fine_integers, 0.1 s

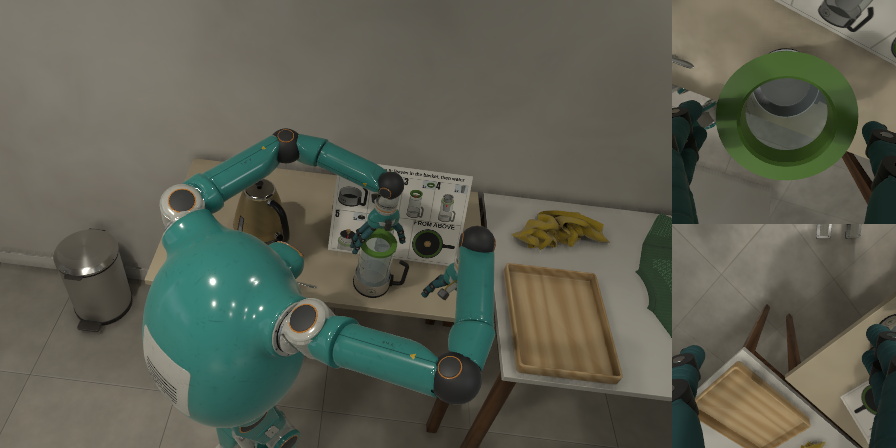R 341 -381 336, 0 0 -100, 0 100 0, 126, tips 0 -75 146, 12 74 147, -12 74 147. L 469 -51 193, 1 2 -100, 87 -50 0, 126, tips 0 74 146, 12 -73 146, -12 -73 147. Base. Camera -496 -711 1469, 52 45 -72, 71 -70 7
34064,-38137,33598,-8,-31411,-39,12610,0,-7490,14558,1152,7365,14673,-1152,7365,14673,46921,-5096,19326,-27097,-15646,-382,12610,0,7433,14568,1151,-7294,14650,-1152,-7289,14668,0,0,0

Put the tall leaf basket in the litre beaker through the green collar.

34067,-38135,33567,-7,-31410,-39,12610,0,-7487,14560,1152,7360,14675,-1151,7360,14675,46921,-5096,20226,-27099,-15645,-382,12610,0,7482,14551,1151,-7341,14630,-1151,-7296,14687,-22,11,-1
